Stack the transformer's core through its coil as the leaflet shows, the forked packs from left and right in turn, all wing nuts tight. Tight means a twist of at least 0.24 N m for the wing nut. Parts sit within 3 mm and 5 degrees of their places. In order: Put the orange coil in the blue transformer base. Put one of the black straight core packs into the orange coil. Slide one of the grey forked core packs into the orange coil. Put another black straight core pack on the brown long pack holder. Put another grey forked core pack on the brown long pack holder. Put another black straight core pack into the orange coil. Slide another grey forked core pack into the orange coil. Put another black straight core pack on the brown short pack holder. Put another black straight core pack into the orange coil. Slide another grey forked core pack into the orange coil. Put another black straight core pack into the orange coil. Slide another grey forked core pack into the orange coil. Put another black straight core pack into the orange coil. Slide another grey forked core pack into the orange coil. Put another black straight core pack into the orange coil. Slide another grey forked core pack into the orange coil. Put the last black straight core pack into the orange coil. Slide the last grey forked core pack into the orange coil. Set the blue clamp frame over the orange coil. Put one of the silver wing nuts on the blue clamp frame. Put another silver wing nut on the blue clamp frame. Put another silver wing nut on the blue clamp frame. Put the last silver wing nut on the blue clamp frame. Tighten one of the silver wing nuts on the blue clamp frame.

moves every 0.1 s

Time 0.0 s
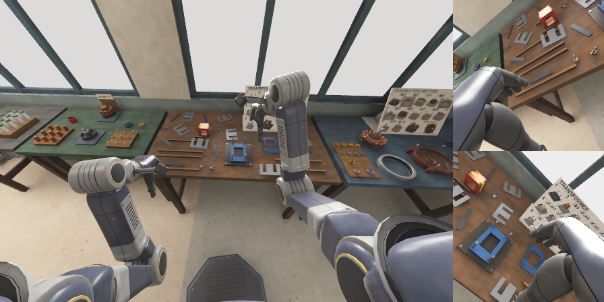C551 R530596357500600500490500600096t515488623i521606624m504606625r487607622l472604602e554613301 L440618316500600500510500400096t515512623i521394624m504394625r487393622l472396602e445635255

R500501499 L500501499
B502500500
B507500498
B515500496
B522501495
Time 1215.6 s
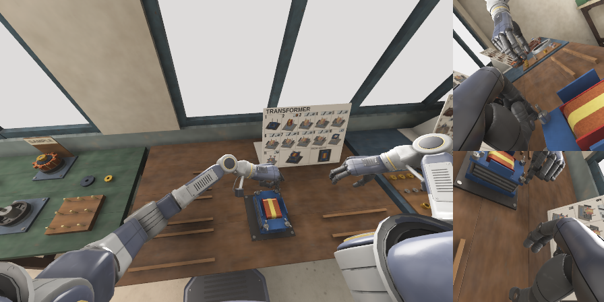C550 R613630324500600500403500526060t515509624i524584625m506585625r490541566l478539559e617595251 L551641326553585494415553499000t521456580i518455624m506456575r490460566l478461560e441621286

L502501492
L501501491i500497501
L500501490i499497501
L499501489i499497501
L499501490
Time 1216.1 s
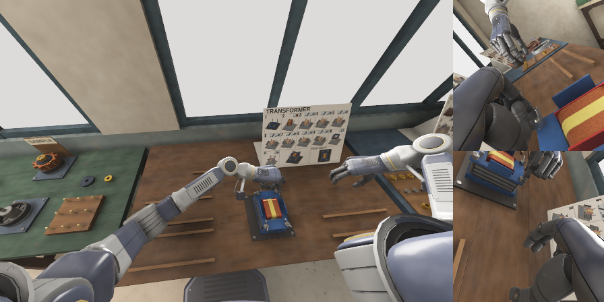C550 R613630324500600500403500526060t515509624i524584625m506585625r490541566l478539559e617595250 L552641323553585494415553499000t521456580i517451625m506456575r490460566l478461560e440622284

L498501490
L497502491
L496502492i501503499
L495501493
L494501494
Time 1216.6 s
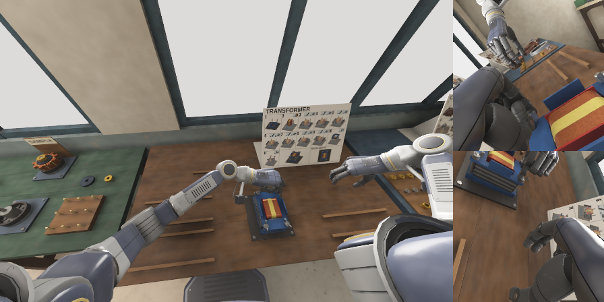C550 R613630324500600500403500526060t515509624i524584625m506585625r490541566l478539559e617595251 L550641320553585494415553499000t521456580i517448626m506456575r490460566l478461560e439623282

L493501495i501507498
L493501496i501508497
L493501498i501507498
L493501500e495498502
L493501501i500503499
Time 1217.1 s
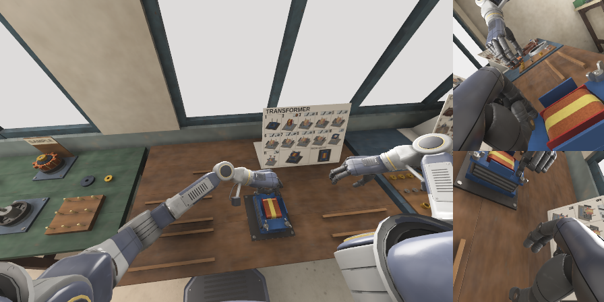C550 R613630325500600500403500526060t515509624i524584625m506585625r490541566l478539559e617595251 L548641319553585493415553499000t521456580i517451625m506456575r490460566l478461560e437624281

L494500502i500504499
L495500503
L495500504
L496500505
L497500505
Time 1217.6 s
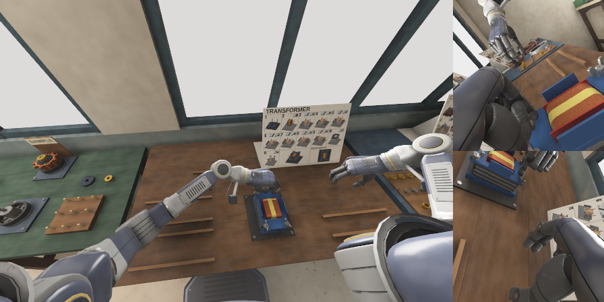C550 R613630325500600500403500526060t515509624i524584625m506585625r490541566l478539559e617595251 L545641321553585494415553499000t521456580i518454624m506456575r490460566l478461560e436624281

L498501505
L499501506
L499500506
L500500506
L501501505
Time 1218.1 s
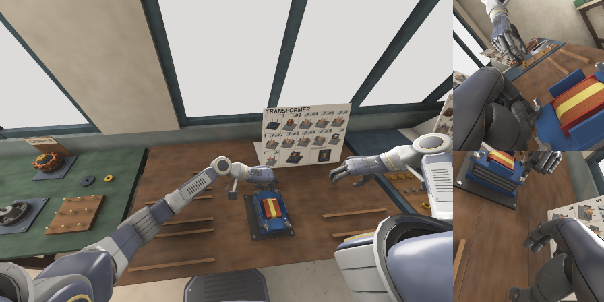C550 R613630325500600500403500526060t515509624i524584625m506585625r490541566l478539559e617595251 L545641324553585493415553499000t521456580i518456623m506456575r490460566l478461560e437622283

L502501505i499498501
L503500504
L504500503i499496502
L505500502
L505500501i499494502
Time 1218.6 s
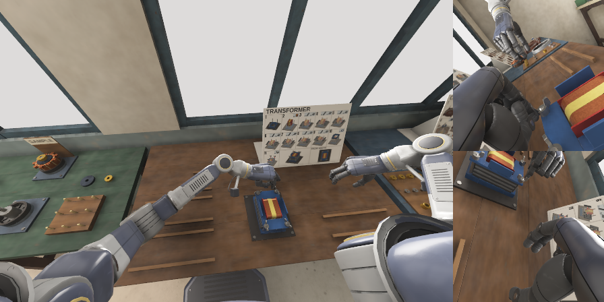C550 R613630324500600500403500526060t515509624i524584625m506585625r490541566l478539559e617595251 L547641326553585493415553499000t521456580i518457623m506456575r490460566l478461560e439621285

L505501501i498493503
L505501500i498492503
L506501499i498491503
L506501497
L506501496i498490503
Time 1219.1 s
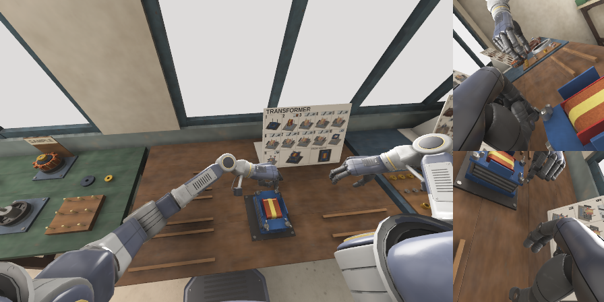C550 R613630325500600500403500526060t515509624i524584625m506585625r490541566l478539559e618595251 L550641327553585494415553499000t521456580i518457623m506456575r490460566l478461560e441620286

L505501494i498489503
L504501492
L504501490
L503500489500501500500
L499500499500500500500i498490503
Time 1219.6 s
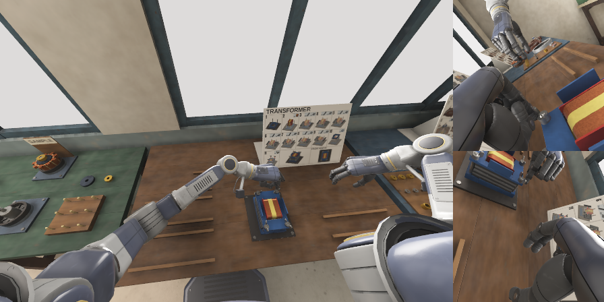C550 R613630324500600499403500526060t515509624i524584625m506585625r490541566l478539559e618595250 L551641325552585495415552499000t521456580i518455624m506456575r490460566l478461560e441621285

Li498490503
Li498491502
Li499497501
hold
Li499499500
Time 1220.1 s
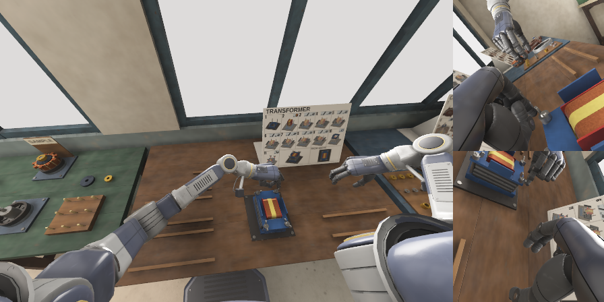C550 R613630324500600500403500526060t515509624i524584625m506585625r490541566l478539559e617595251 L551641326552585495415553499000t521456580i516448626m506456575r490460566l478461560e441621286

Li499497501
L498501498i500501500
L497500499i500502499
L498496500i500502499
L499490500i500502499
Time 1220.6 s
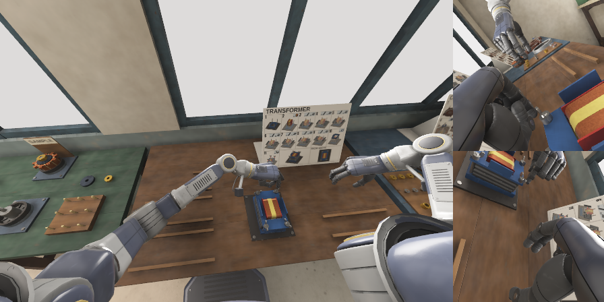C550 R613630324500600500403500526060t515509624i524584625m506585625r490541566l478539559e617595251 L550640326552585494415552499000t521456580i517450625m506456575r490460566l478461560e440620286

L498487500i500501500
L497489500500499500500
L496493499500494500500i500502500
L494497497500488500500
L492500495500485500500
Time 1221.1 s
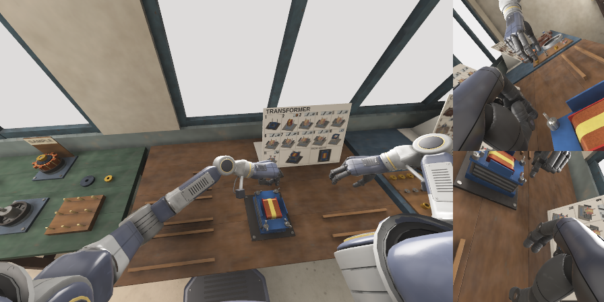C550 R613630324500600500403500526060t515509624i524584625m506585625r490541566l478539559e617595251 L548636326553585501416552488000t521456580i517453624m506456575r490460566l478461560e437622284

L492500495501484500500
L493500496501484500500
L494500496500484500500
L494501496500484500500
L493501496500484500500
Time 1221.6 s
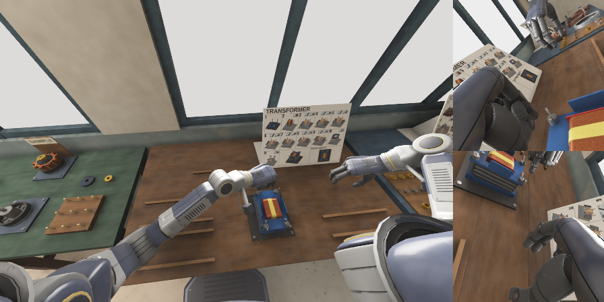C550 R613630325500600500403500526060t515509624i524584625m506585625r490541566l478539559e617595251 L545636325550585517423552463000t521456580i517453624m506456575r490460566l478461560e436629270

L493501496501484500500
L492501497501483500500
L492501497500483500500
L493501497500484500500
L493501497501484500500
